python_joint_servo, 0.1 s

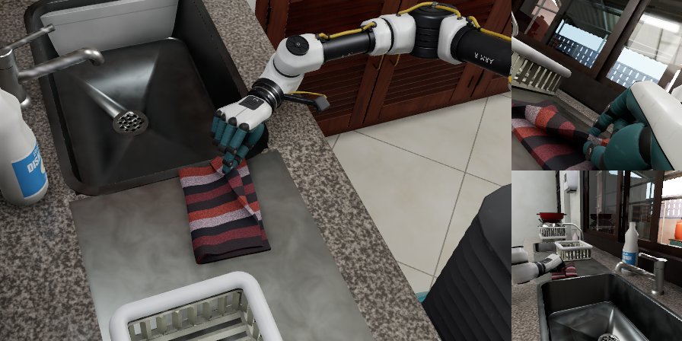R joints 10 68 96 144 -33 -69, 551 -360 891, 56 51 -66, 58 32 75, 0, tips 15 38 123, 16 56 125, 6 44 67, -10 42 58, -22 41 53. Torso joints 232. Camera 822 288 1785, -28 -55 -79, -93 36 8
arm.servo_j([0.168, 1.186, 1.672, 2.515, -0.572, -1.212])
arm.gripper.move(0.000)
arm.move_thumb(0.015, 0.038, 0.123)
arm.move_index(0.016, 0.056, 0.125)
arm.move_middle(0.006, 0.044, 0.067)
arm.move_ring(-0.010, 0.042, 0.058)
arm.move_little(-0.022, 0.041, 0.053)
torso.move(0.232)

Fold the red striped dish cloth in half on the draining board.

arm.gripper.move(0.017)
arm.move_thumb(0.015, 0.023, 0.124)
arm.move_index(0.015, 0.071, 0.125)
arm.move_middle(0.006, 0.044, 0.073)
arm.move_ring(-0.010, 0.041, 0.063)
arm.move_little(-0.021, 0.040, 0.057)
